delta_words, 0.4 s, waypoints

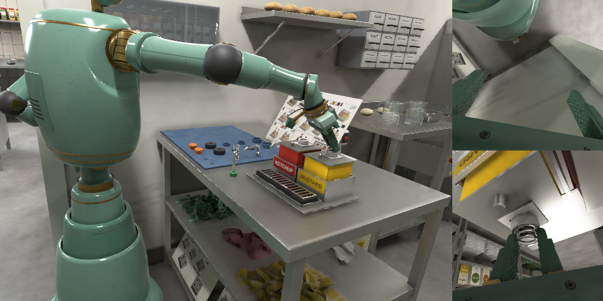R 345 268 898, 54 84 8, -15 0 99, 24. L -595 561 1285, 0 100 2, -97 -1 25, 110. Base. Camera 1271, 2 32 95, 100 -5 0

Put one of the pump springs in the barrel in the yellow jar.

R right 0 tipaway 0 open 11 L right 0 B500500500
